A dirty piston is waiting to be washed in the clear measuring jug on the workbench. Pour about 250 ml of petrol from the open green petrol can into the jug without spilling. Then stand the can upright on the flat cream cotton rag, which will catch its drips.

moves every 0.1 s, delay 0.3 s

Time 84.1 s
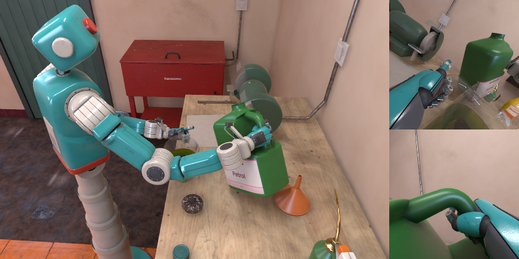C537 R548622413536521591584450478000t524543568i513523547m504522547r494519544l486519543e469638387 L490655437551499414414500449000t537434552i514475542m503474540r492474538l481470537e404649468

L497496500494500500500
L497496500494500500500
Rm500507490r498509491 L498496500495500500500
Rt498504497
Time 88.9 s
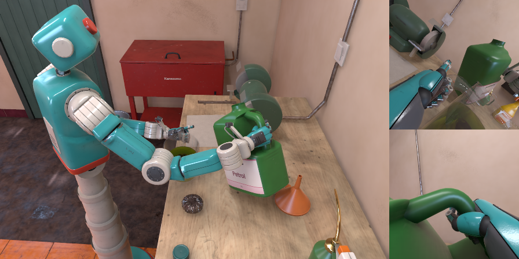C537 R548622413536521591584450478000t524543567i513523547m504522547r494520544l486519543e469638387 L490654437551490414414495450000t537434552i514475542m503474540r492474538l481470537e404650465

hold
Rm500507490
hold
hold
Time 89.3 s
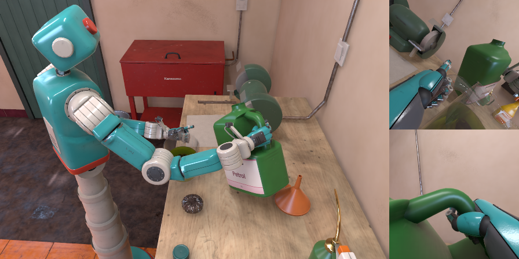C537 R548622413536521591584450478000t524543567i513523547m503522547r494520544l486519543e469638387 L490654437551490414414495450000t537434552i514475542m503474540r492474538l481470537e404650465

Rr499508490
hold
hold
hold
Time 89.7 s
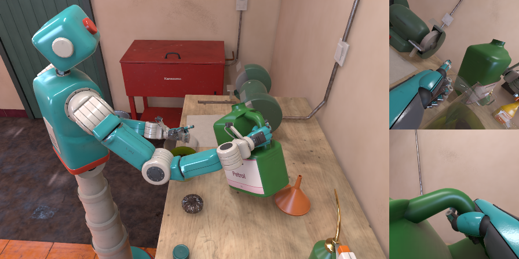C537 R548622413536521591584450478000t524543567i513523547m503522547r494519544l486519543e469638387 L490654437551490414414495450000t537434552i514475542m503474540r492474538l481470537e404650465

hold
Rm501507490r499509491
hold
hold
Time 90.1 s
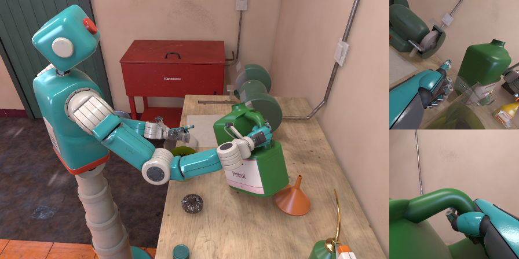C537 R548622413536521591584450478000t524543567i513523547m503522547r494519544l486519543e469638387 L490654437551490414414495450000t537434552i514475542m503474540r492474538l481470537e404650465

hold
hold
Rm500507490
Rt498503498
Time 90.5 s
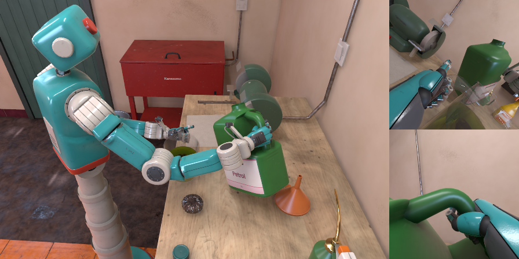C537 R548622413536521591584450478000t524543567i513523547m504522547r494519544l486519543e469638387 L490654437551490414414495450000t537434552i514475542m503474540r492474538l481470537e404650465

hold
hold
Rl500509486
hold
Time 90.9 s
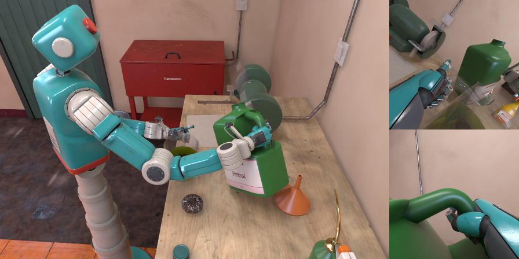C537 R548622413536521591584450478000t524543567i513523547m504522547r494519544l486519543e469638387 L490654437551490414414495450000t537434552i514475542m503474540r492474538l481470537e404650465

hold
hold
Rt499504498m499507490
hold
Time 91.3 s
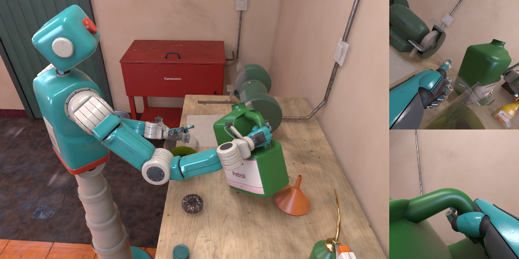C537 R548622413536521591584450478000t524543567i513523547m504522547r494519544l486519543e469638387 L490654437551490414414495450000t537434552i514475542m503474540r492474538l481470537e404650465

Ri501508489
Rr499509492
Rm500507490
hold
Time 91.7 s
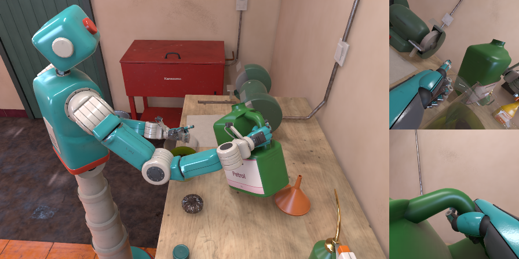C537 R548622413536521591584450478000t524543567i513523547m503522547r494519544l486519543e469638387 L490654437551490414414495450000t537434552i514475542m503474540r492474538l481470537e404650465

hold
Rl499508486
hold
Ri502507488m501507490
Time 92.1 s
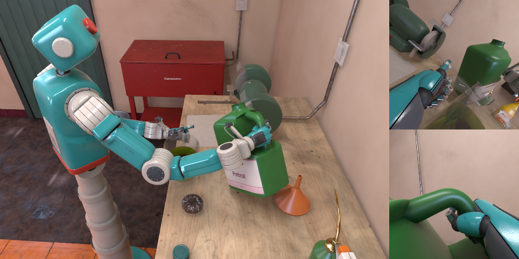C537 R548622413536521591584450478000t524543567i513523547m503522547r494520544l486519543e469638387 L490654437551490414414495450000t537434552i514475542m503474540r492474538l481470537e404650465

Rr500509491
hold
hold
hold
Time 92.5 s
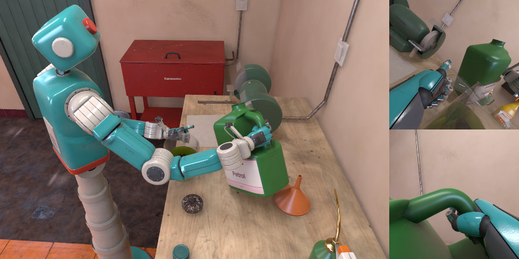C537 R548622413536521591584450478000t524543567i513523547m504522547r494520544l486519543e469638387 L490654437551490414414495450000t537434552i514475542m503474540r492474538l481470537e404650465

hold
Ri501507488
Rr499508490
hold
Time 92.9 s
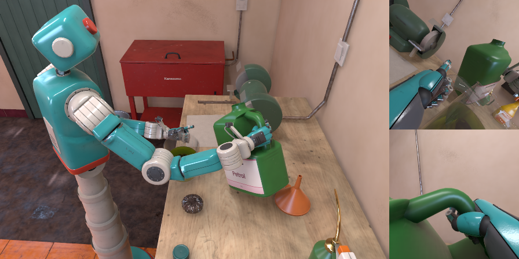C537 R548622413536521591584450478000t524543567i513523547m504522547r495520544l486519543e469638387 L490654437551490414414495450000t537434552i514475542m503474540r492474538l481470537e404650465

Rt498504498m499507490
hold
Rr499509491
hold
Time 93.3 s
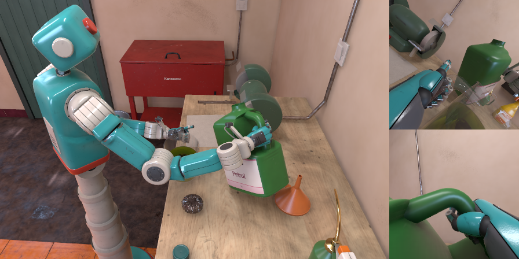C537 R548622413536521591584450478000t524543567i513523547m504522547r495519544l486519543e469638387 L490654437551490414414495450000t537434552i514475542m503474540r492474538l481470537e404650465

hold
hold
hold
hold
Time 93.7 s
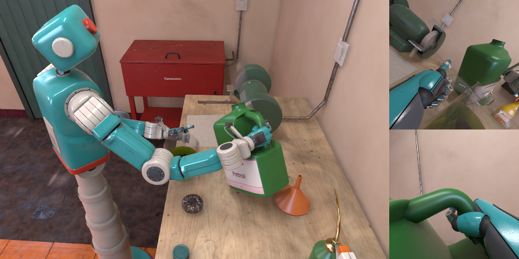C537 R548622413536521591584450478000t524543567i513523547m503522547r494519544l486519543e469638387 L490654437551490414414495450000t537434552i514475542m503474540r492474538l481470537e404650465

Rm501507490r498509491
hold
hold
Rr499509491
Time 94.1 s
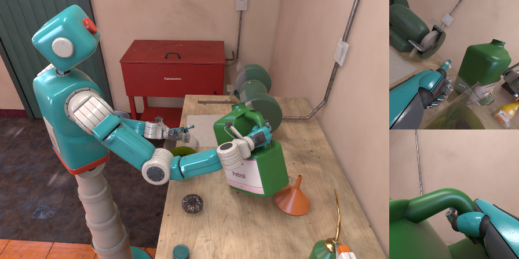C537 R548622413536521591584450478000t524543567i513523547m503522547r494519544l486519543e469638387 L490654437551490414414495450000t537434552i514475542m503474540r492474538l481470537e404650465

hold
hold
Rl500509486
hold
